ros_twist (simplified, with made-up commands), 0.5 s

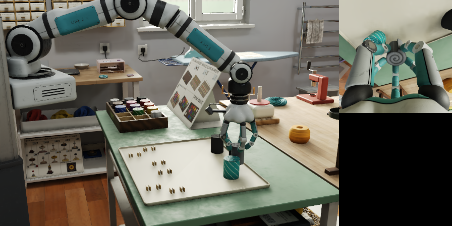R 600 -413 898, 0 0 -100, 99 -15 0, 45, tips 0 -31 146, 29 -9 147, 18 24 146, -18 25 146, -29 -9 147. Base. Camera -346 -1328 1396, 56 78 -28, 81 -59 -1

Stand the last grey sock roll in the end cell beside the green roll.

twist: {linear: {x: 0.001, y: 0.147, z: 0.114}, angular: {x: -0.01, y: 0.00, z: 0.24}}
gripper: {position: 0.030}
thumb: {thumb_x: 0.000, thumb_y: 0.000, thumb_z: 0.000}
index: {index_x: 0.000, index_y: 0.000, index_z: 0.000}
middle: {middle_x: 0.000, middle_y: 0.000, middle_z: 0.000}
ring: {ring_x: 0.000, ring_y: 0.000, ring_z: 0.000}
little: {little_x: 0.000, little_y: 0.000, little_z: 0.000}
cmd_vel: {linear: {x: 0.000, y: 0.000}, angular: {z: 0.000}}
